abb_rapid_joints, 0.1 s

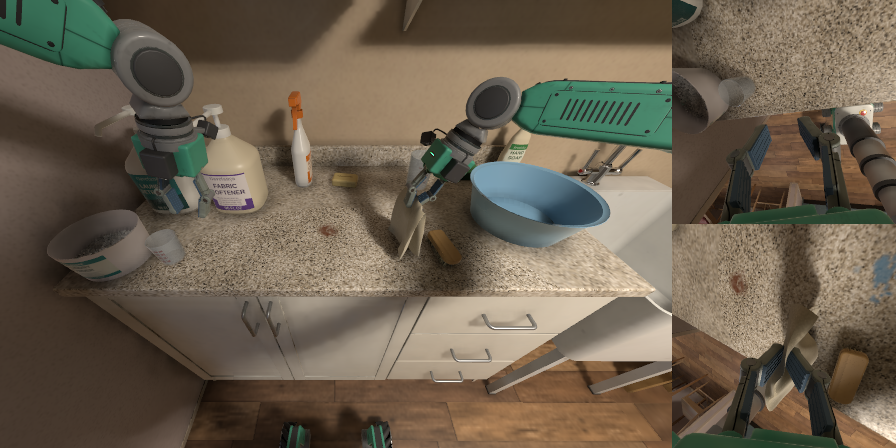R joints 106 42 76 96 -61 -67 -135, 533 -171 1034, -2 43 -90, 5 -90 -43, 4. L joints 151 20 29 112 -47 -64 47, 448 261 1087, 0 21 -98, 0 -98 -21, 34. Torso joints 328. Base. Head 0 42. Camera 127 -3 1338, 74 0 -67, 0 -100 0
T_ROB_R: MoveAbsJ [105.9,41.7,76.2,95.8,-61.1,-67.1,-135.3], vmax, fine, tool0;
T_ROB_R: g_MoveTo 4.0;
T_ROB_L: MoveAbsJ [150.9,20.0,29.1,111.7,-47.0,-63.9,46.7], vmax, fine, tool0;
T_ROB_L: g_MoveTo 34.3;
Set_torso [327.8];
Set_base [0.0,0.0,0.0];
Set_head [0.0,42.0];

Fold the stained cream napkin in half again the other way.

T_ROB_R: MoveAbsJ [106.0,41.4,76.1,95.7,-61.1,-67.2,-135.1], vmax, fine, tool0;
T_ROB_R: g_MoveTo 6.4;
Set_base [0.0,0.5,0.0];
